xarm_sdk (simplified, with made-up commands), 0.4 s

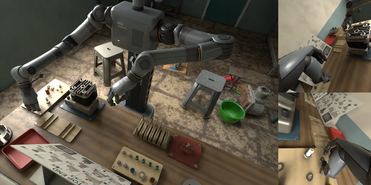R 626 -338 7, 0 0 -100, 64 77 0, 9, tips 17 29 107, 26 64 108, 6 44 75, -13 41 67. L 504 144 243, 0 0 -100, -83 56 0, 47, tips 17 -15 124, 26 -78 125, 6 -78 125, -13 -40 66. Base. Camera 946 400 832, -65 -24 -72, -43 90 9
right.set_servo_cartesian([626.1, -338.0, 7.0, 179.9, 0.0, 140.3])
right.set_gripper_position(77)
right.move_thumb(17.4, 28.8, 107.5)
right.move_index(25.5, 64.0, 108.5)
right.move_middle(5.6, 43.9, 75.0)
right.move_ring(-13.1, 40.5, 66.8)
left.set_servo_cartesian([504.4, 144.4, 243.0, 179.9, -0.1, -124.4])
left.set_gripper_position(418)
left.move_thumb(16.5, -14.7, 123.6)
left.move_index(26.4, -78.5, 124.9)
left.move_middle(5.6, -78.4, 124.8)
left.move_ring(-13.1, -40.1, 66.2)
base.move(0.0, 0.0, 0.0)

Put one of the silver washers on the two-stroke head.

right.set_servo_cartesian([626.3, -338.0, -2.2, 179.9, 0.0, 140.3])
right.set_gripper_position(48)
right.move_thumb(17.5, 32.3, 107.2)
right.move_index(25.5, 61.0, 108.5)
right.move_middle(5.6, 44.0, 75.0)
right.move_ring(-13.1, 40.2, 67.6)
left.set_servo_cartesian([504.6, 144.5, 242.9, 179.9, -0.1, -124.4])
left.set_gripper_position(420)
left.move_thumb(16.4, -14.9, 123.6)
left.move_index(26.3, -79.2, 125.0)
left.move_middle(5.6, -78.7, 124.8)
left.move_ring(-13.4, -40.0, 65.5)
